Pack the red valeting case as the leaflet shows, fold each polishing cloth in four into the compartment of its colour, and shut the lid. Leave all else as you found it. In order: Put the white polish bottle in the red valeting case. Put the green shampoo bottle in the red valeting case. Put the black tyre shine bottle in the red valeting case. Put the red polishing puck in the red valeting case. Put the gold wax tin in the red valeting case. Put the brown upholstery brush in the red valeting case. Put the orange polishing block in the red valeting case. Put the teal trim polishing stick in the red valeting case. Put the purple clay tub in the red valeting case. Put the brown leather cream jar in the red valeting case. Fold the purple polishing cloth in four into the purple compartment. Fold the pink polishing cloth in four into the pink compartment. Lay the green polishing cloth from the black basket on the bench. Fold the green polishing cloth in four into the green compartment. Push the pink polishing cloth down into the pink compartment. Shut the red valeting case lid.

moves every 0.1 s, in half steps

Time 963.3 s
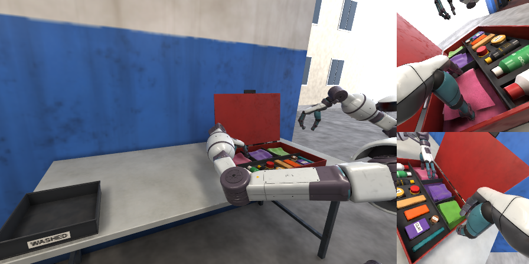C516 R684573550500600500419500558031t521532654i530584654m506584654e808569525 L568624530519598509411520460115t521510653i530374655m506374655e540600411

hold
hold
hold
Lt501501500
hold
hold
L500504500
hold
L500502500
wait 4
L499502497
L500504496
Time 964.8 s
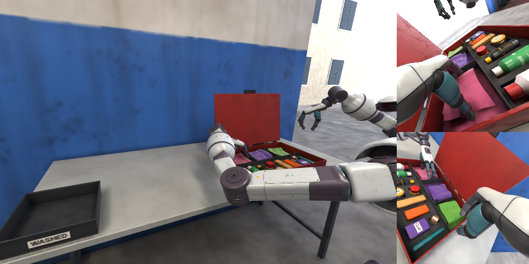C516 R684573550500600500419500558031t521532654i530584654m506584654e808569525 L568624530518598509411520460116t521510653i530374655m506374655e540600411

L502504492
L502502489
L503502488
L503504488t503501500
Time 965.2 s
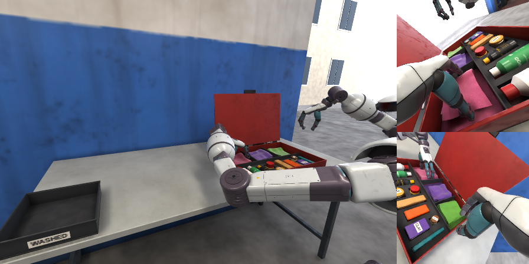C516 R684573550500600500419500558031t521532654i530584654m506584654e808569525 L569624528518598509411520460116t520510653i530374655m506374655e539600409

L503504486
L503502486t504500500
L503502488
L503500488
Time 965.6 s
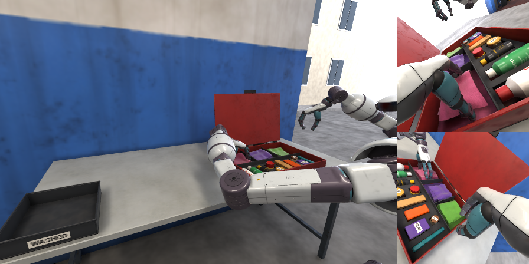C516 R683573550500600500419500558031t521532654i530584654m506584654e808569525 L569624526518598509411520460116t523510653i530374655m506374655e539600406

L504502489t499500500
L504502489t498500500
L503504490
L502504492
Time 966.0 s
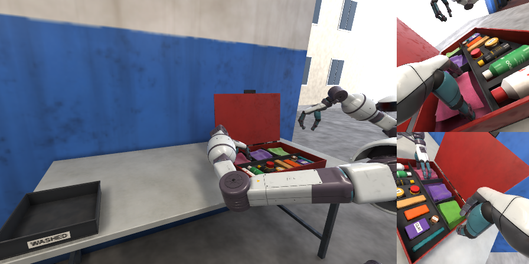C516 R684573550500600500419500558031t521532654i530584654m506584654e808569525 L570625523518598509411520460116t521510653i530374655m506374655e538600404

L503504495
L502504497
hold
L499502497t503499501
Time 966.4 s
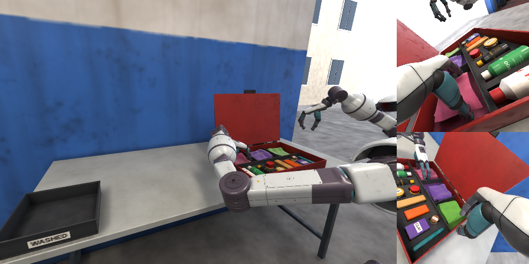C516 R684573550500600500419500558031t521532654i530584654m506584654e808569525 L570625523518598509410520460116t519510653i530374655m506374655e538600403

Lt504499501
hold
L500502500t504500500
hold
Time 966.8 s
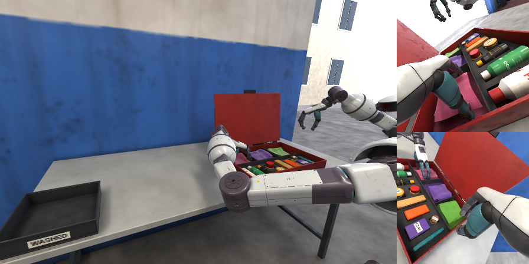C516 R683573550500600500419500558031t521532654i530584654m506584654e808569525 L570625522518598509411520460116t520510653i530374655m506374655e538600403

L500498500
L498496499
L498488499
L498482499t499500500
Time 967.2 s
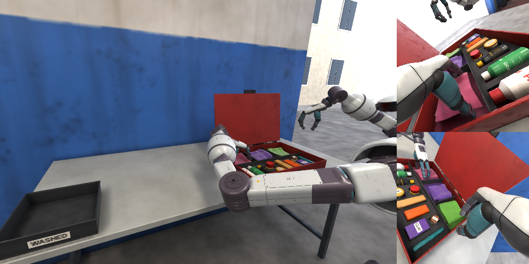C516 R683573550500600500419500558031t521532654i530584654m506584654e808569525 L570623522519598509411520460115t524510653i530374655m506374655e538600403

L500476500t498500500
L500472500
L500476500
L500488500t499500500
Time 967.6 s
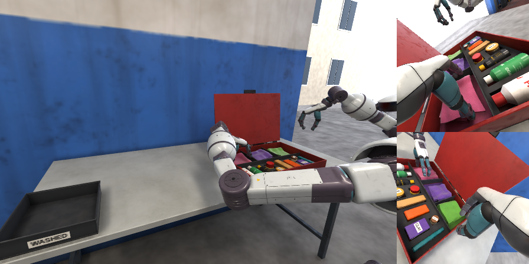C516 R684573550500600500419500558031t521532654i530584654m506584654e808569525 L570618522519598509411521460115t522510653i530374655m506374655e538599404

hold
hold
L494492506503500499500t500495501i500501500m500503500
L489486512504500500500t500492501i500505500m500507500
L486482517506500501500t500489500i500508500m500510500
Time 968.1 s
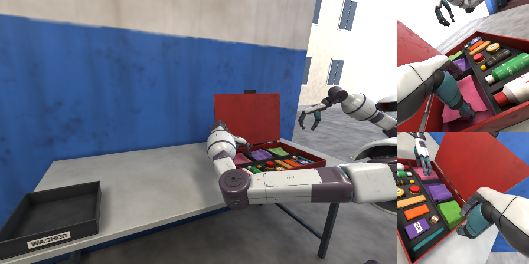C516 R683573550500600500419500558031t521532654i530584654m506584654e808569525 L569617523519598510411521460109t522506654i530376655m506377655e538598405

L486486520508500502500t500490500i500509500m500511500
L488490525511500502500t500491499i500510499m500511500
L488496530512500503500t500491500i500510500m500505500
L493502533511500502500t500496500i500508500m500505500e504500514
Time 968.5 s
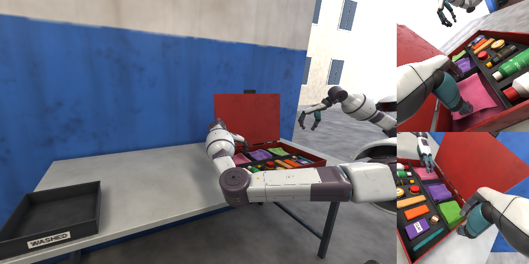C516 R683573550500600500419500558031t521532654i530584654m506584654e808569525 L566614529518597517410523462084t522494653i530389655m506390655e539598408

L496506530510500503500t500496500i500503500m500504500
L500512528510500503500t500499500i500500499m500501500
L502516524511500502500t500493500i500503500m500502500
L502522517t499500500i500501500
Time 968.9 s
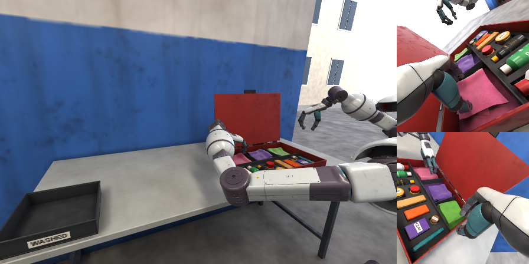C516 R684573550500600500419500558031t521532654i530584654m506584654e807569525 L566617535516596524410524464077t522490653i530393654m506392655e540600410

L502524508t500496500i500504500m500503500
L501522503t500502500i500499500m500501500
L500516500t500502500i500499500
L500508500
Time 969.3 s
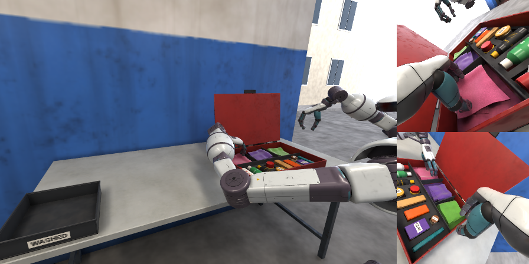C516 R683573550500600500419500558031t521532654i530584654m506584654e807569525 L566621536516595525410525464074t521489653i530394655m506394655e540602410

hold
hold
L500502500
L500504500t500502500
L500506500
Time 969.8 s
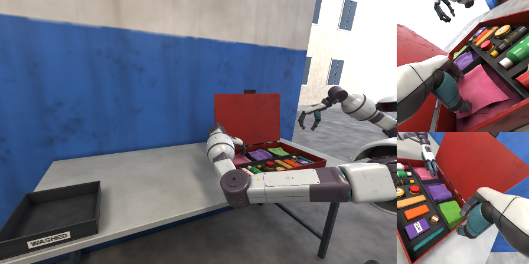C516 R684573550500600500419500558031t521532654i530584654m506584654e807569525 L566622536516596525410525464075t521490653i530394655m506394655e540602410

L500506500
Lt500502499
hold
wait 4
L499502502t501502501
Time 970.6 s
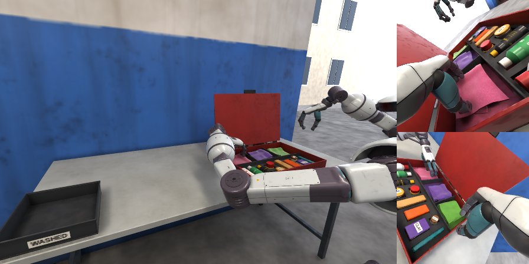C516 R684573550500600500419500558031t521532654i530584654m506584654e807569525 L566622536516596525410525464076t521490653i530394655m506394655e540602410

L498502503
L497502505
L496502507
L497500510
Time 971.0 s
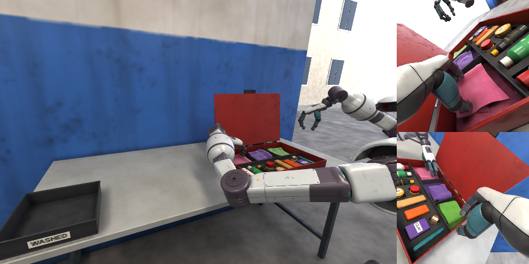C516 R684573550500600500419500558031t521532654i530584654m506584654e807569525 L566622537516596525410525464076t523491654i530394655m506394655e541602411

L497500512502500501500t499501500
L497500512t498501500
L496500511
L495500513
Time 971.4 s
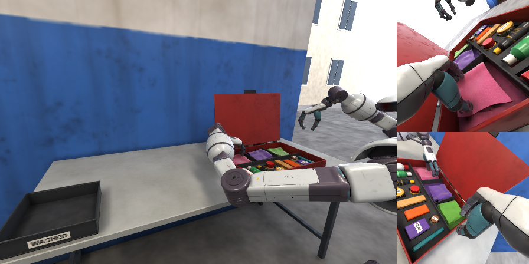C516 R684573550500600500419500558031t521532654i530584654m506584654e807569525 L565622540516596525410524464077t522492654i530394655m506394655e541602413

L497500512i500501500
L497500512t499496500i500503500m500502500
L497500510t499493500i500504500
L498500508i500504500m500503500
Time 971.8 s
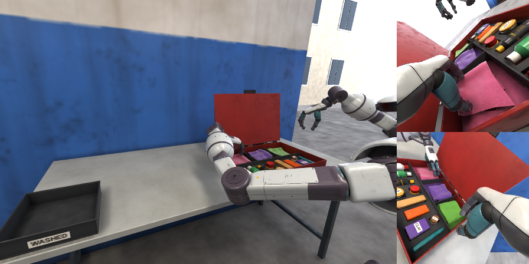C516 R683573550500600500419500558031t521532654i530584654m506584654e807569525 L564622542516595525410524464075t522491654i530395655m506395655e542602416

L499500506i500503500
L500502504m500503500
Li500502500
Lm500502500
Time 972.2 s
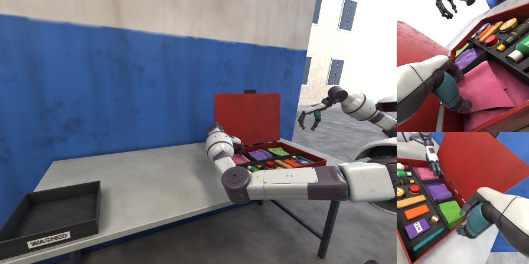C516 R683573550500600500419500558031t521532654i530584654m506584654e807569525 L564622543516595525410524464066t522486654i530399655m506399655e543602417

Lm500502500
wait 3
L499502502
L502502501
L503502499
L505502496
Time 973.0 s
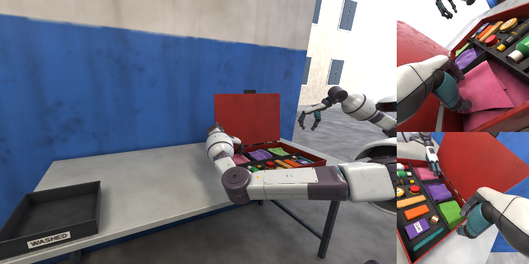C516 R683573550500600500419500558031t521532654i530584654m506584654e807569525 L564622543516595525410524464065t521486654i530400655m506400655e543602417

L506502494
L507502492t501500500m500501500
L507502492
L508502491
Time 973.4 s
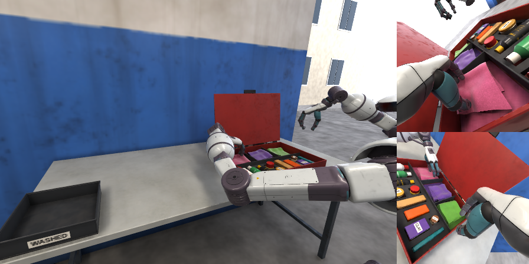C516 R683573550500600500419500558031t521532654i530584654m506584654e807569525 L565622541515595525410524464065t520486653i530400655m506400655e542603415

L508502491
L507502492
L506502494
L505502496
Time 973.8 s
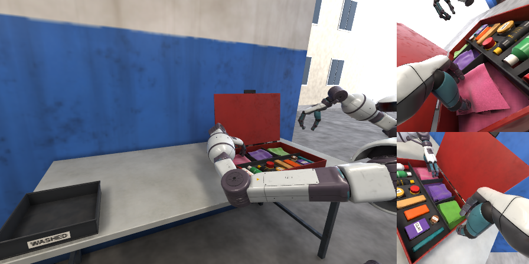C516 R683573550500600500419500558031t521532654i530584654m506584654e808569525 L567623540515595525410524464066t519486653i530400655m506401655e542603413

hold
Lt502499500
L500502500
hold
Li500501500
hold
L501502498
L502502497
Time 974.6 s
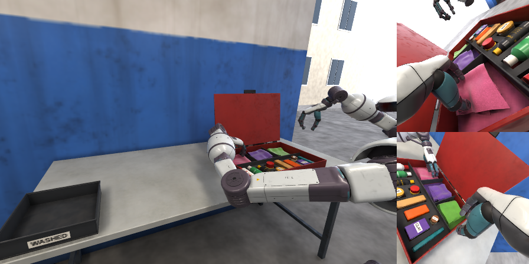C516 R683573550500600500419500558031t521532654i530584654m506584654e807569525 L567623539515595525410524464065t519486653i530401655m506401655e542603413

L503502495
L504502493
L503502490
L503504490
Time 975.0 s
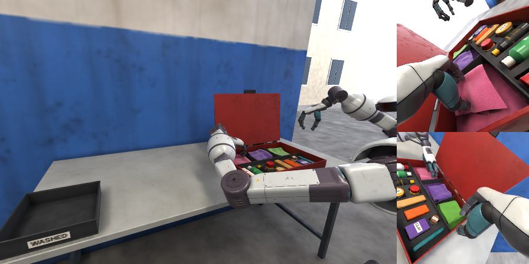C516 R683573550500600500419500558031t521532654i530584654m506584654e807569525 L568623538515595526410524464065t518486653i530401655m506401655e541603412

L504504493
hold
hold
hold
L500498500
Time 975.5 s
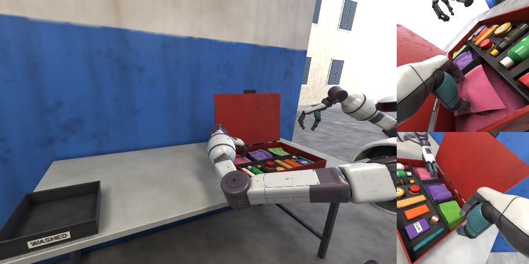C516 R683573550500600500419500558031t521532654i530584654m506584654e807569525 L568623537515595526410524464065t518486653i530401655m506401655e541604411

L500492500
L500486500
L500480500
L500472500i500498500m500497500
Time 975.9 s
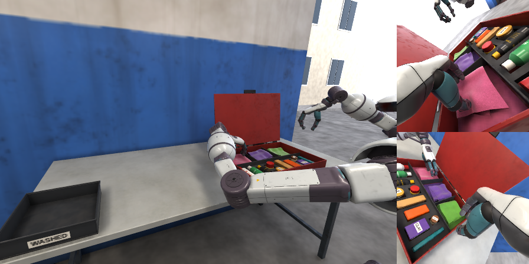C516 R683573550500600500419500558031t521532654i530584654m506584654e807569525 L568620537516595525410524464065t521486653i530401655m506401655e541603411

L501464498t501503500i500494500m500494500
L496450491t500505500i500493500m500493500
L490438481i500495500
L482424467e485464482
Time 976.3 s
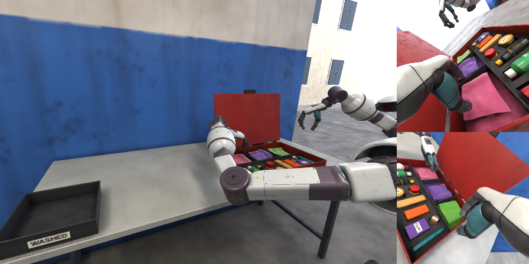C516 R683573550500600500419500558031t521532654i530584654m506584654e807569525 L567608535516595526410524464076t521490653i530394655m506394655e540599411

L477420457498498499500e481460473
L473424450496488500500
L471440446491476499500
L467448442488470500500
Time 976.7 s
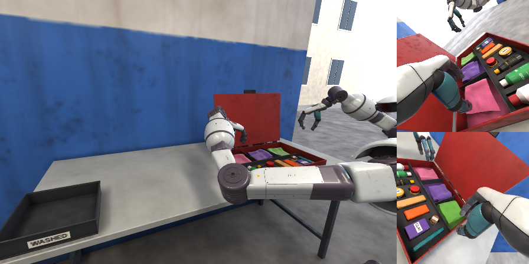C516 R683573550500600500419500558031t521532654i530584654m506584654e807569525 L561594524513596523415522453076t521490653i530394655m506394655e536591402

L464454438488466500500
L463458435488466500500
L461462431488466500500e488462417
L460466429488466500500
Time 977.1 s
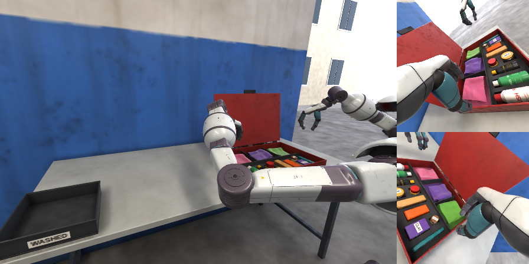C516 R683573550500600500419500558031t521532654i530584654m506584654e808569525 L552585509507598517430517431076t521490653i530394655m506394655e532584386

L461472427488466500500
L462482425488466500500
L462484425488466500500
L462486421488466500500
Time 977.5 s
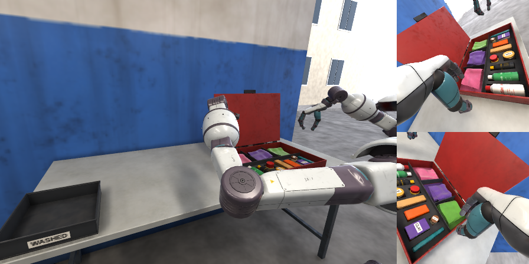C516 R683573550500600500419500558031t521532654i530584654m506584654e808568525 L544581493503599510450510414076t521490653i530394655m506394655e532578368

L463486416490466501500
L465488416490468501500
L470492420490470501500
L477494431491474499500
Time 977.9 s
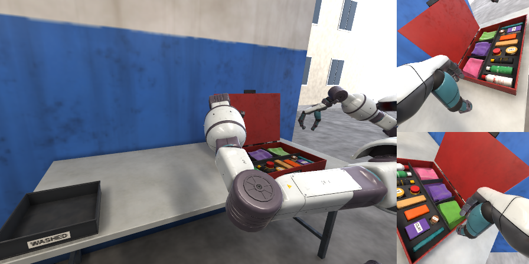C516 R683573550500600500419500558031t521532654i530584654m506584654e808568525 L538579477501600504469504405076t521490653i530394655m506394655e534570349

L482496443491480499500
L487498458494486499500
L489500471496490500500
L493502484497494501500
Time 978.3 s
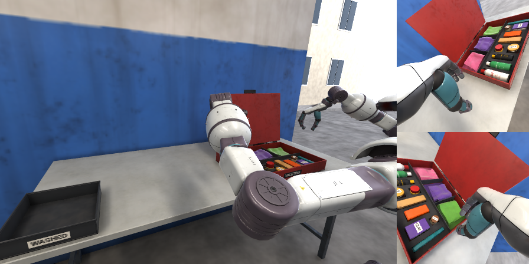C516 R684573550500600500419500558031t521532654i530584654m506584654e808568525 L534578467501600500481500402076t521490653i530394655m506394655e537566339

hold
hold
hold
hold
hold
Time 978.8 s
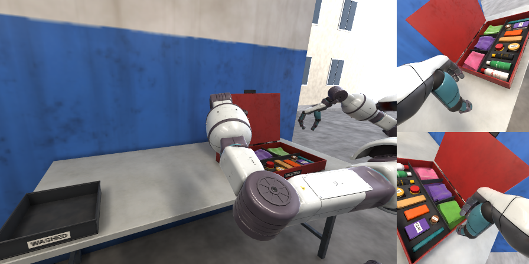C516 R683573550500600500419500558031t521532654i530584654m506584654e808568525 L534579467501600500481500402076t521490653i530394655m506394655e537566338

R500498500 L501496498
R500490500e491508504 L503488499
R501478498e485506505 L502478501e499486502
R499468497502500501500e486496504 L500470500e499478502
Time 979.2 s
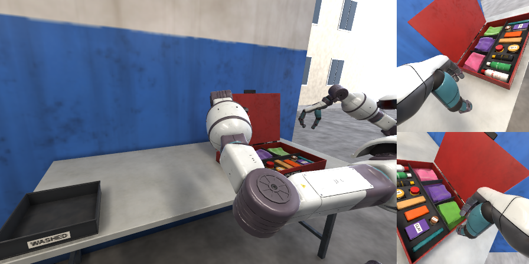C516 R684569550500600500419500559031t521532654i530584654m506584654e806569525 L534575467501600500481500402076t521490653i530394655m506394655e537564339

R499460497e485486503 L501462498e500476504
R500452500e482482503 L501450498e498476508
R502450501e483476502 L500448500e497474510
R499454502e488470500 L497452501e499470506
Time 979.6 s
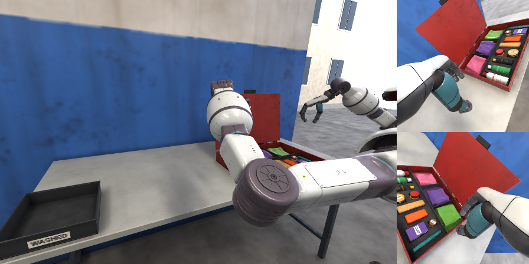C516 R684559550499600501419499558031t521532654i530584654m506584654e803565526 L534565467501600500481500402076t521490653i530394655m506394655e537559340

R500458500e491468499 L499458502502500501500e500468504
R500460500e491470499 L500462500e501472503
R500460500e491470499 L501460498e500472504
R498462499e494468499 L500460500e499470506
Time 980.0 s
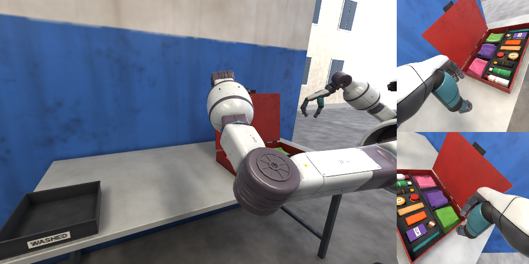C516 R684550550499600501419499558031t521532654i530584654m506584654e801559526 L534556467500600500481500402076t521490653i530394655m506394655e537553341

R500462500e494470499 L500460500e499472506
R500462500e494472499 L500462500e499474506
R500460500e494470499 L500462500e499474506
R500464500e495470497 L500464500e500472504
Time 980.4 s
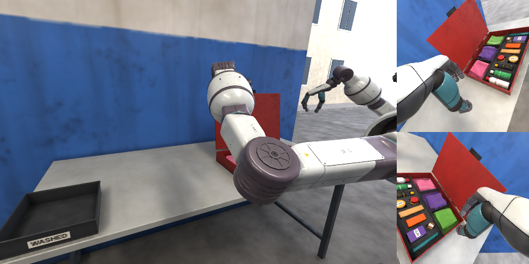C516 R684542550499600501419499559031t521532654i530584654m506584654e800552525 L534548467500600500481500402076t521490653i530394655m506394655e537547343

R500462500e495468497 L500460500e500468504
R500460500e495466497 L500460500e500468504
R501460498e495466497 L500460500e501470505
R501458498e496464495 L500458500e501468505
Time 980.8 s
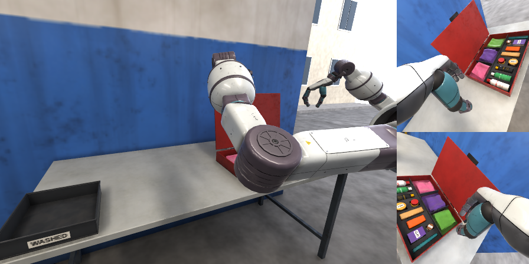C516 R684534549499600501419499558031t521532654i530584654m506584654e799545525 L534539467500600500481501402076t521490653i530394655m506394655e537540344

R500452500e496458495 L500454500e501464505
R500456500e497460494 L500456500e501466505
R500456500e497460494 L500458500e502466504
R500458500e498462492 L500458500e502464504
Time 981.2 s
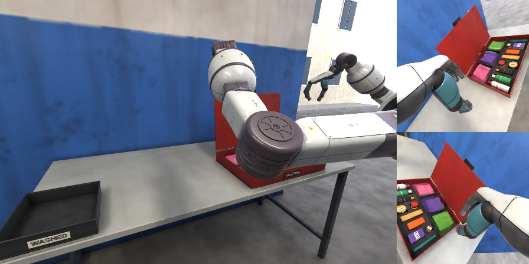C516 R684524549499600501419499559031t521532654i530584654m506584654e798537523 L534530467500600500481501402076t521490653i530394655m506394655e537533345

R500456500e496462491 L500456500e503466506
R500458500e497462489 L500456500e503466506
R499464502e498464487 L500462500e504466505
R499476502e500470484 L500476500e506470501
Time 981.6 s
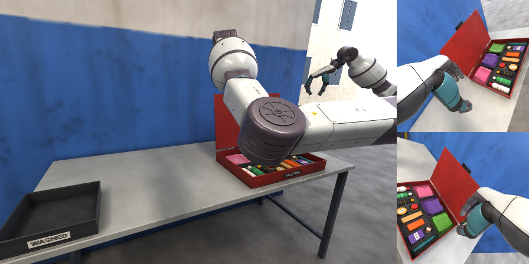C516 R684516549499600501419499558031t521532654i530584654m506584654e797529521 L534521467500600500481501402076t521490653i530394655m506394655e538526346

R499486502e498482487 L501488503498500499500e505482503
R499498502e494498494 L499498502e501496505
R499510502498500499500 L499506502
hold
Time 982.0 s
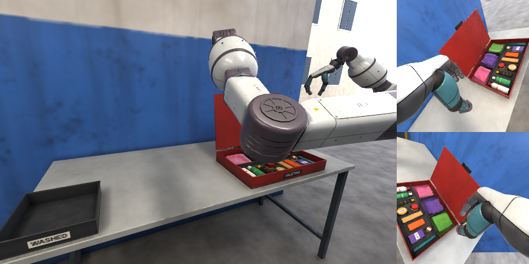C516 R684516550500600500419500559031t521532654i530584654m506584654e797528520 L534522467501600499481500402076t521490653i530394655m506394655e538524346

hold
L501496498
hold
R490492501499502502500t500497500i500503500m500503500
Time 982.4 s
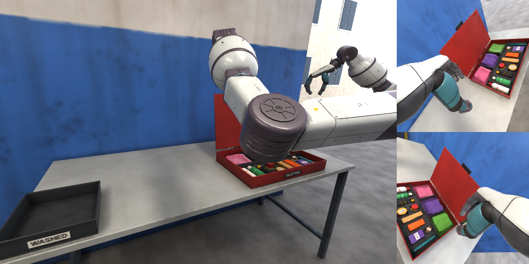C516 R683516550500600500419500559031t521532654i530584654m506584654e797527520 L534521467501600500481500402076t521490653i530394655m506394655e538524347

R477484508498504503500
R461476512497508505500i500502500
R444468517494510506500
R431464520492512509500
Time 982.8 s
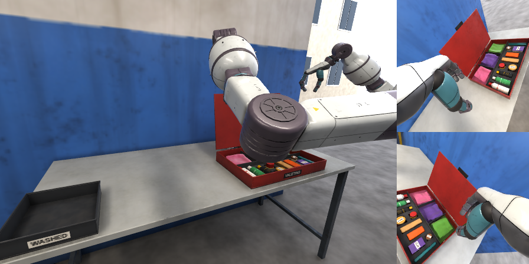C516 R674510553495600496423499563036t521530654i530586654m506586654e788526523 L534521467501600500481500402076t521490653i530394655m506394655e538524347

R422460524493516512500
R420464528493516512500
R418466531493516512500
R418472534493518512500
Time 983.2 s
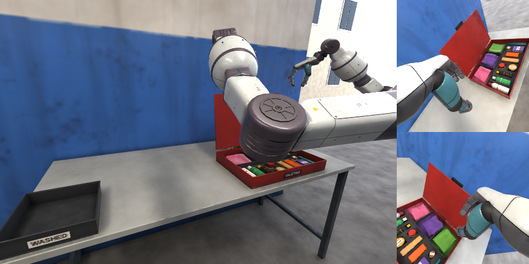C516 R656503558486599490431497572036t521529654i530586654m506586654e772522527 L534521467501600500481500402076t521490653i530394655m506394655e538524347

R417476536492518514500
R417480540492518514500
R418486543492516514500
R418490543495516513500
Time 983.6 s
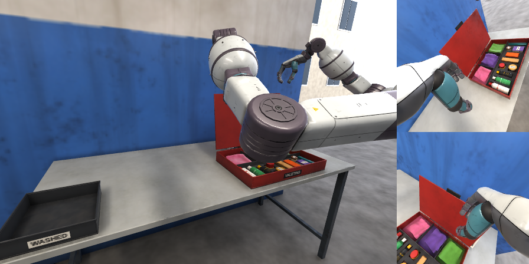C516 R638499567476596485440497580036t521529654i530586654m506586654e756519529 L534521467501600500481500402076t521490653i530394655m506394655e538524347

R417496545495518513500e436488500
R418500550494516510500e436486498
R423502557497512510500e435486497
R427508559497510510500e434490494
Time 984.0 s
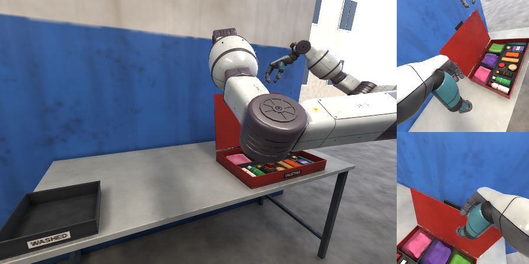C516 R621499577468593483448498586036t521529654i530586654m506586654e741516529 L534521467501600500481500402076t521490653i530394655m506394655e538524347

R430508561498510508500e434486490
R428510560498512508500e433484489
R428516558497512510500e432486486
R429528543497512510500e441498487
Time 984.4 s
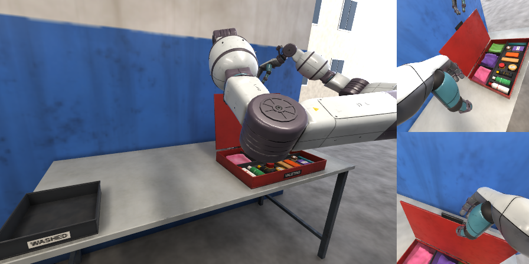C516 R606502589462591482455499589036t521529654i530586654m506587654e726512526 L534521467501600500481500402076t521490653i530394655m506394655e538524347

R433534524498512508500
R450550506499508506500
R465554496
R479552493
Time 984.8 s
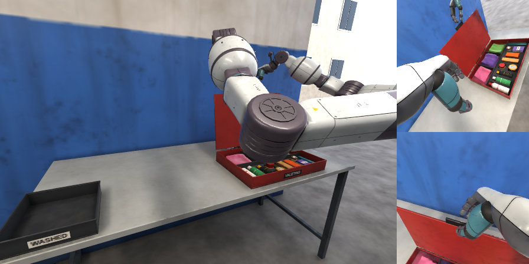C516 R595512590459589482459499591036t521529654i530586654m506587654e718516524 L534521467501600500481500402076t521490653i530394655m506394655e538524347

R482546492502502501500
R485532494
R488524493
R493514496
